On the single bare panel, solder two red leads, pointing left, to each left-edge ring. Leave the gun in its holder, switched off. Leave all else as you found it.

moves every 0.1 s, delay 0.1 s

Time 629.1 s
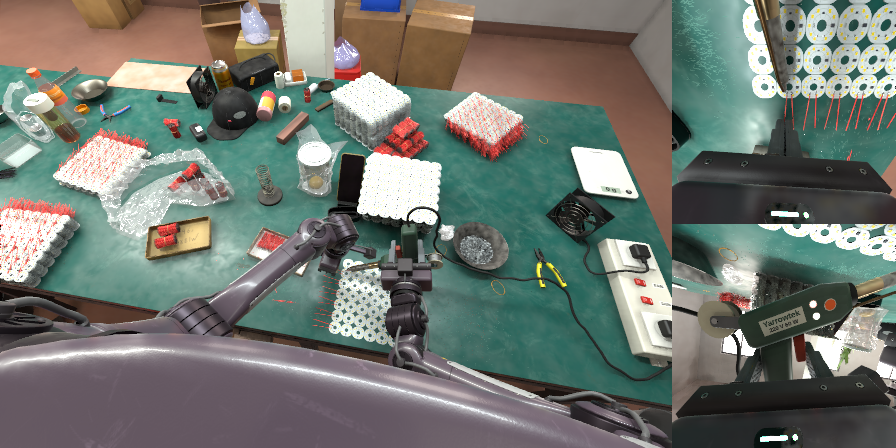C558 R545669341517522596404526511054e587617238 L496702338484599505472500404000e446620272 E512558

R499499499
hold
hold
hold
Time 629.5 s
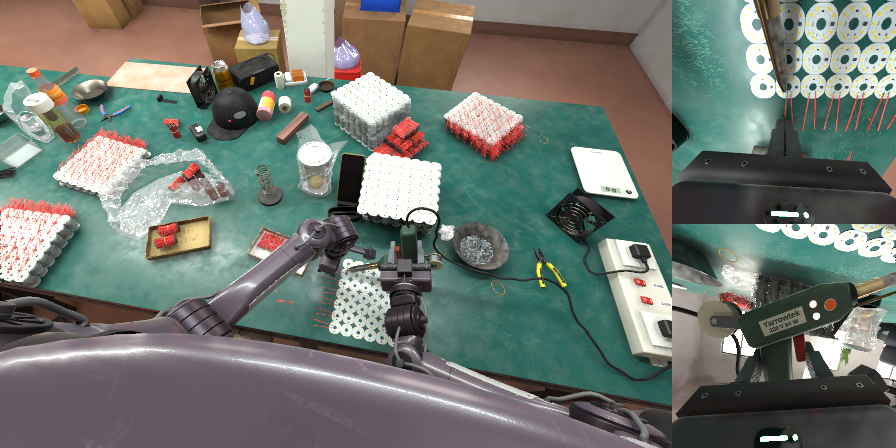C558 R545669341517522596404526511054e587617238 L495703338484599505472500404000e446620272 E512558

R499499499 L500499500
R499500500 L501499501
R498501500 L501500501
R498501500 L500500500
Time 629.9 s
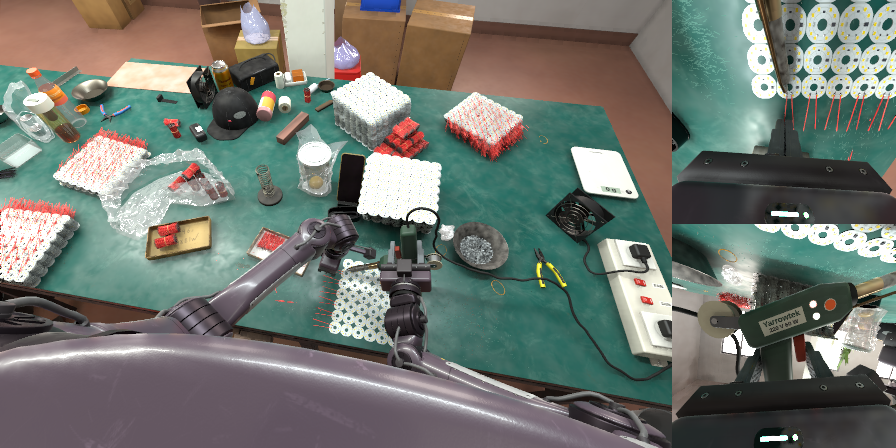C558 R545669341517522596404526511054e586617238 L496703338484599505472500404000e446620272 E512558

R499502499
hold
R499501499
R499500499
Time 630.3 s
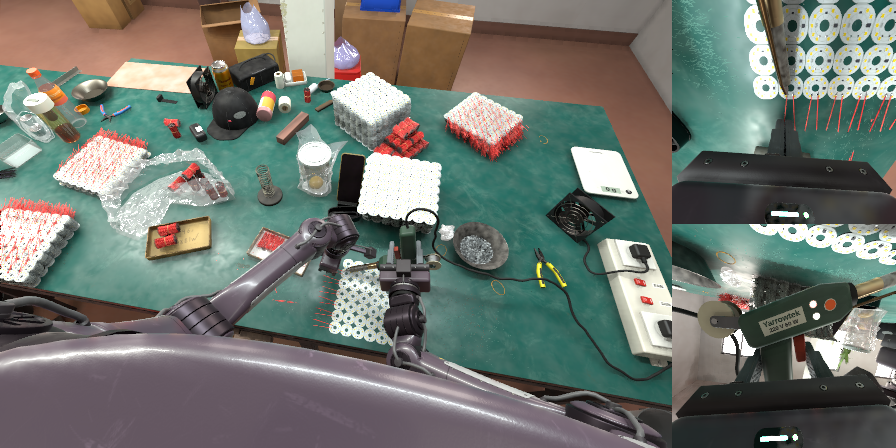C558 R545670341517522596404525511054e586617238 L496703338484599505472500404000e446620273 E512558

hold
hold
hold
hold
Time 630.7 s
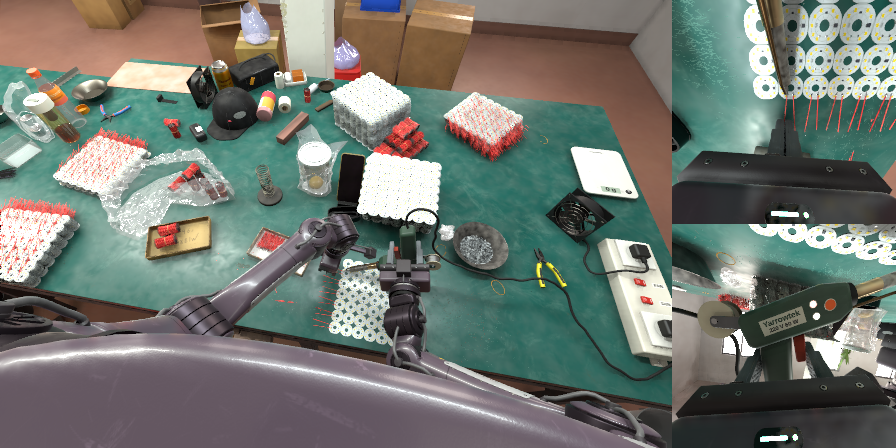C558 R545670341517522596404525511054e586617238 L496703338483599505472500404000e446620273 E512558

hold
hold
hold
hold
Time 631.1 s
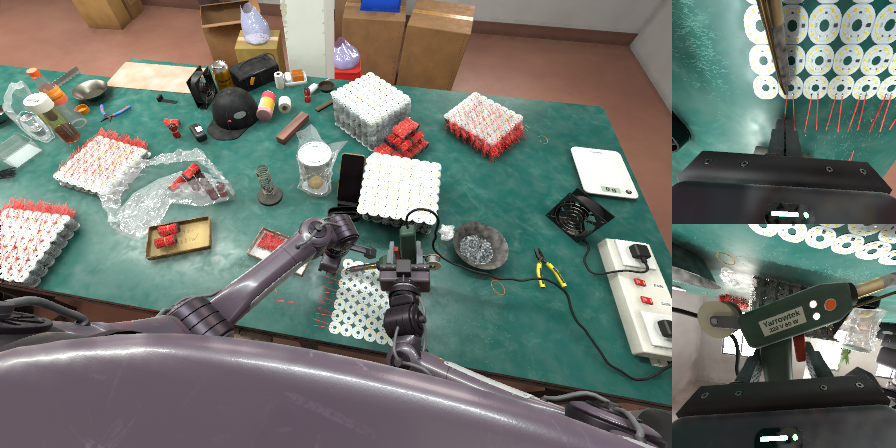C558 R545670341517522596404525511054e586617238 L496703338484599505472500404000e446620273 E512558

hold
hold
hold
hold
